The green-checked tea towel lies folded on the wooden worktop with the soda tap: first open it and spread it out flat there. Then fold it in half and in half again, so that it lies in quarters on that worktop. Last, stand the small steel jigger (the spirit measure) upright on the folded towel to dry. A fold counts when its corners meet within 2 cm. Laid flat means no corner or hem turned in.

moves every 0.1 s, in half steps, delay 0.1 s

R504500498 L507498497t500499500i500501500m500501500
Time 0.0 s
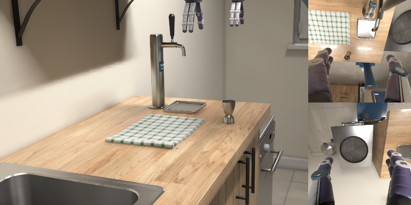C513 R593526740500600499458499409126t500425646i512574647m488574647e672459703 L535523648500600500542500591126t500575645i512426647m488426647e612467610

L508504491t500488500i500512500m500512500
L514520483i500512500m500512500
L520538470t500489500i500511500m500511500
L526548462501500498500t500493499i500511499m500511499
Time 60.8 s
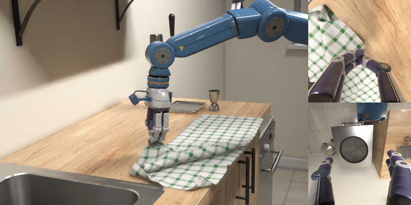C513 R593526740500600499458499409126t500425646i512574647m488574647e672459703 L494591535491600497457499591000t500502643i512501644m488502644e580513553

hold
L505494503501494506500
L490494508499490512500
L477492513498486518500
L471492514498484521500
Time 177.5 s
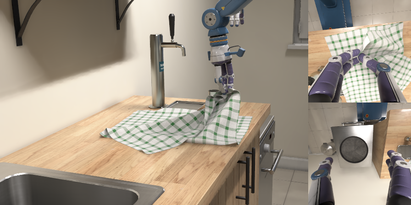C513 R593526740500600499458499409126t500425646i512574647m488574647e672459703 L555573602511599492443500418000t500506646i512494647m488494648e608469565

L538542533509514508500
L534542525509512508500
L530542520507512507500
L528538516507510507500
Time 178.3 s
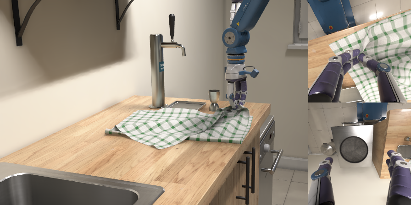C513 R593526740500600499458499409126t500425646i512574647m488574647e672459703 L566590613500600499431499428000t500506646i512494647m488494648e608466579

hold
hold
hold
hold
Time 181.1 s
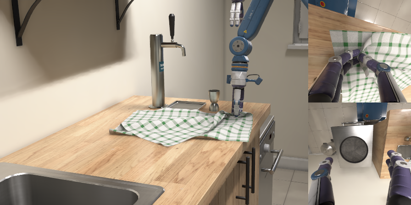C513 R593526740500600499458499409126t500425646i512574647m488574647e672459703 L569599624491598482476481405000t500506646i512494647m488494647e620471626

hold
L508498503
hold
Lt500479487i500517491m500518490
Lt500495494i500503496m500504496
Lt500513499i500487499m500487499
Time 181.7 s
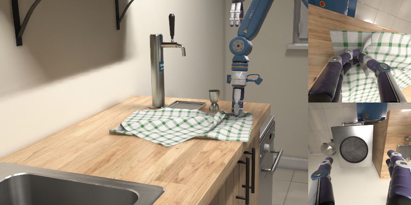C513 R593526740500600499458499409126t500425646i512574647m488574647e672459703 L569598624491598482476480405000t500506646i512494647m488494647e620471627

Lt500520500i500482500m500482500
Lt500522501i500480501m500480500
Lt500512501i500489501m500488501
Lt500504500i500496500m500495500
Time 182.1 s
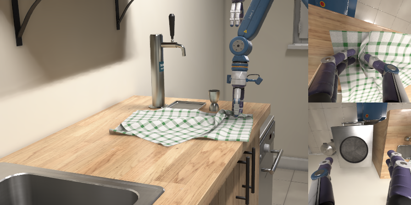C513 R593526740500600499458499409126t500425646i512574647m488574647e672459703 L569598624491598482476480405027t500523645i512479646m488480647e620471627

Lt500499500
Lt500499500
hold
hold
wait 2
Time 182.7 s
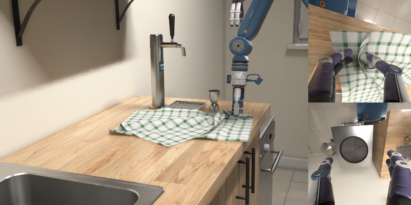C513 R593526740500600499458499409126t500425646i512574647m488574647e672459703 L569598624491598482476480405034t500526646i512475646m488475647e620471627

L508498506
hold
hold
hold
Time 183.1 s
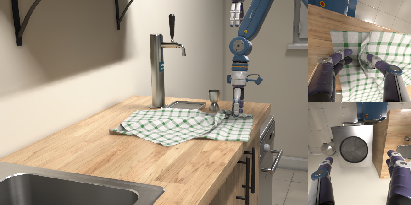C513 R593526740500600499458499409126t500425646i512574647m488574647e672459703 L569598624491598482476480405034t500526646i512475646m488475647e620471627

L506486499504506498500t500495500i500505500m500505500
L502474497506512494500
L498468492507522493500t500495500m500505500
L493468488510530492500t500495500i500505500m500505500
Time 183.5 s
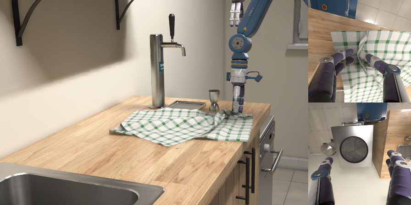C513 R593526740500600499458499409126t500425646i512574647m488574647e672459703 L569595623492599485470484406027t500522646i512479646m488479647e619468622

L491478484510538492500t500495500i500505500m500505500
L486488481508548491500t500497499i500502499m500502499
L486496478508554491500t500491497i500507498m500507498
L484498477508554491500t500497499i500502499m500502499
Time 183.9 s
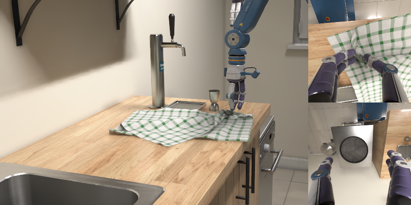C513 R593526740500600499458499409126t500425646i512574647m488574647e672459703 L566591621496600495442493419017t500517645i512483646m488483646e614464604

L486498478507546493500t500494498i500505499m500505499
L489498481505536496500t500504501i500498501m500498501
L496498485501522498500t500504501
Lt500504502
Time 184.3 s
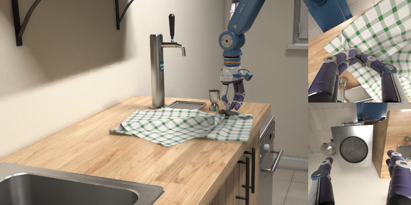C513 R593526740500600499458499409126t500425646i512574647m488574647e672459703 L563592618500600501420501441011t500514644i512486645m488486646e606466588

Lt500502501i500499501
hold
hold
L502498494
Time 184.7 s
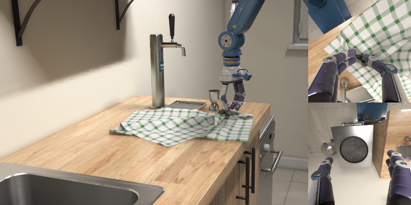C513 R593526740500600499458499409126t500425646i512574647m488574647e672459703 L563591617500600500419500442016t500517645i512484647m488484646e606467587

L504502491497498493500
L506510487492498480500
L510518485487498472500
L510522485486498471500
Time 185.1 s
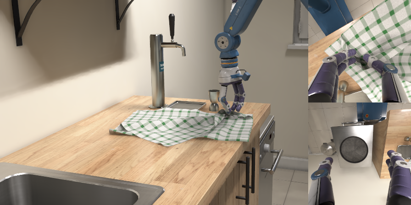C513 R593526740500600499458499409126t500425646i512574647m488574647e672459703 L564593616510599497419506441016t500517645i512484647m488484646e604468588

L508524488490500479500
L506522494495500489500
L505520496
L504514498
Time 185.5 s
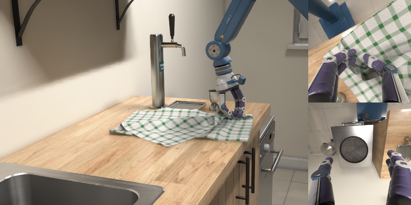C513 R593526740500600499458499409126t500425646i512574647m488574647e672459703 L565598615522597491421513441016t500517645i512484647m488484646e597474593

L504510498
hold
hold
Lt500501501
hold
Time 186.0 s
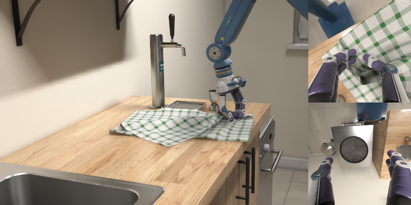C513 R593526740500600499458499409126t500425646i512574647m488574647e672459703 L565600615522597491421512440015t500516645i512484647m488484646e596475594

Lm500500501
hold
Lt500502501
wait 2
Lm500499500
Lt500512501i500491500m500489499
L504502498t500527501i500480500m500475499
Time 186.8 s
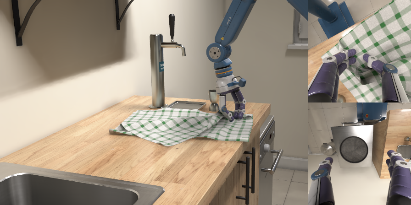C513 R593526740500600499458499409126t500425646i512574647m488574647e672459703 L565600615522597491421512440015t500516645i512484647m488484647e596475594

L506502499499500502500t500530500m500473498
L506502499t500529500m500486500
L506504499499500502500t500522499m500498500
L506504499499500502500t500513500i500501500m500500501
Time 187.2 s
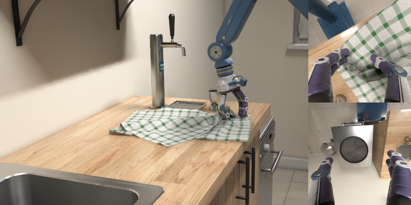C513 R594526740500600499458499409126t500425646i512574647m488574647e672459703 L566599616520597490420511440058t500538645i512466647m488461646e597474596

L508504498t500494500i500505499m500503500
L507504500500502500500t500481499i500511498m500508499
L507504500500502500500t500471497i500516497m500515498
L510502499500500500500t500473496i500515497m500515498
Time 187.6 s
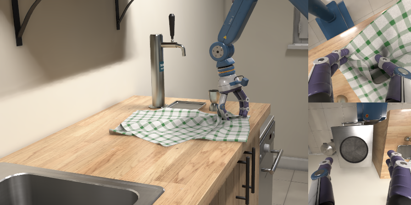C513 R593526740500600499458499409126t500425646i512574647m488574647e672459703 L566600616519598489420508441058t500542644i512469646m488464646e598474599

L510500499t500484497
L509498501t500495500i500506500m500506500
L509496501t500501502i500502501m500502501
L506496502501500498500t500503503i500500502m500500501
